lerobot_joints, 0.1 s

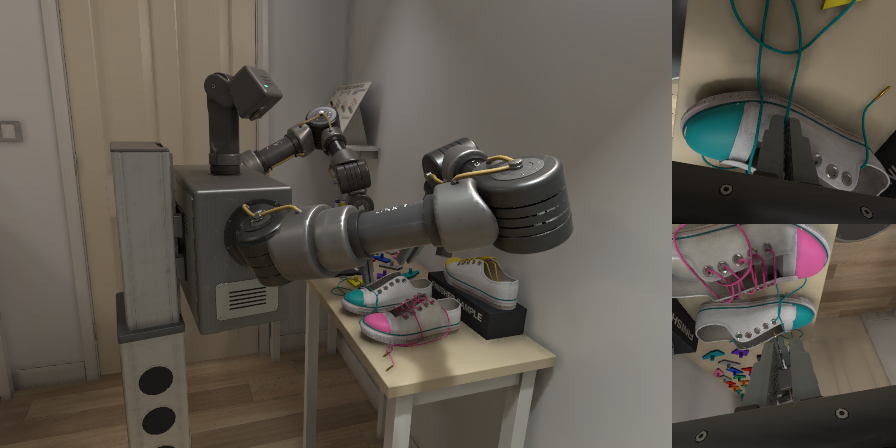R joints 118 53 -96 131 -54 26 92, 409 -167 202, 1 57 -82, -100 -2 -3, 12. L joints 119 6 -116 119 -54 5 -68, 445 40 72, 14 -9 -99, 99 2 14, 4. Torso joints 608. Base. Camera -154 -898 507, 45 86 -25, 89 -46 4
{"right_j1.pos": 118.2, "right_j2.pos": 53.0, "right_j3.pos": -95.7, "right_j4.pos": 130.8, "right_j5.pos": -53.9, "right_j6.pos": 26.5, "right_j7.pos": 91.6, "right_grip.pos": 11, "left_j1.pos": 119.4, "left_j2.pos": 6.1, "left_j3.pos": -116.3, "left_j4.pos": 119.4, "left_j5.pos": -54.3, "left_j6.pos": 5.4, "left_j7.pos": -67.8, "left_grip.pos": 3, "t1.pos": 608.3, "forward.pos": 0.0, "left.pos": 0.0, "turn_left.pos": 0.0}

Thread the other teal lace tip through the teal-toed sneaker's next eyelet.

{"right_j1.pos": 115.6, "right_j2.pos": 43.3, "right_j3.pos": -96.9, "right_j4.pos": 132.3, "right_j5.pos": -53.3, "right_j6.pos": 14.9, "right_j7.pos": 96.6, "right_grip.pos": 11, "left_j1.pos": 116.5, "left_j2.pos": 13.9, "left_j3.pos": -115.5, "left_j4.pos": 125.2, "left_j5.pos": -49.0, "left_j6.pos": -4.8, "left_j7.pos": -71.1, "left_grip.pos": 5, "t1.pos": 608.3, "forward.pos": -0.1, "left.pos": 0.0, "turn_left.pos": 0.0}
